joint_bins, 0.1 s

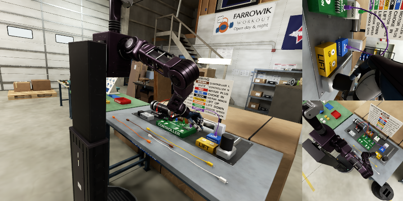R joints -26 76 -28 119 -22 -70 57, 313 -453 145, 6 -77 -64, 100 8 0, 15, tips 12 20 104, 13 59 106, 6 37 62, -8 34 55, -18 33 50. Torso joints 883. Base. Camera -423 -745 463, 72 66 -24, 69 -72 8

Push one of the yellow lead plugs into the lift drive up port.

128 128 128 128 128 128 127 45 128 128 128 128 128 128 128 128 128 128 128 128 128 128 128 128 127 126 121
